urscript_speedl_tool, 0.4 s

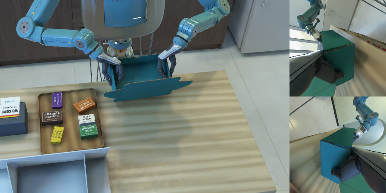R -67 1323 1315, 13 83 -54, 97 0 23, 3, tips 17 35 124, 22 53 125, 9 53 125. L 165 1322 1368, 13 83 -54, 97 0 23, 3, tips 15 -38 124, 21 -56 125, 4 -56 125. Base. Camera 2222, 4 73 68, 100 -5 0

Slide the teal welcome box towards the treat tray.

speedl(in_tool([0.012, 0.007, 0.073, 0.00, -0.66, 0.00]), a=5) # right
rq_move(255) # right
set_thumb([0.000, 0.000, 0.000]) # right
set_index([0.000, 0.000, 0.000]) # right
set_middle([0.000, 0.002, 0.002]) # right
speedl(in_tool([0.010, 0.009, 0.072, 0.01, -0.65, 0.01]), a=5) # left
rq_move(255) # left
set_thumb([0.000, 0.000, 0.000]) # left
set_index([0.000, 0.000, 0.000]) # left
set_middle([0.000, 0.000, 0.000]) # left
set_base([0.000, 0.000, 0.000])
